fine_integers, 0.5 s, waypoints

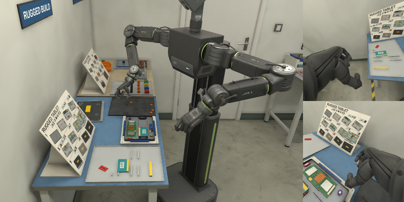R 372 -248 162, 15 43 -89, 95 -30 1, 26, tips 14 13 91, 13 66 92, 6 37 63, -8 34 55, -18 33 50. L 402 376 307, 0 -31 -95, -100 1 0, 30, tips 13 -10 91, 13 -69 91, 6 -36 62, -8 -34 56, -18 -32 50. Base. Camera 993 1017 875, -49 -74 -46, -84 54 3
37194,-24802,16230,-22735,-16741,-5563,2601,1368,1274,9077,1307,6595,9184,553,3676,6251,-826,3432,5502,-1833,3317,4985,40235,37599,30682,20438,-20594,3288,3012,1292,-982,9084,1291,-6866,9127,557,-3641,6218,-816,-3366,5564,-1814,-3244,4986,0,0,0

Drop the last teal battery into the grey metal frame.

37007,-25100,16228,-22713,-16725,-5610,2615,1362,1268,9082,1286,6588,9185,554,3677,6261,-826,3433,5477,-1814,3299,4928,40024,37239,30866,20468,-20623,3273,3024,1250,-1042,9071,1257,-6856,9157,558,-3642,6227,-817,-3370,5573,-1799,-3237,4982,1437,3021,-621
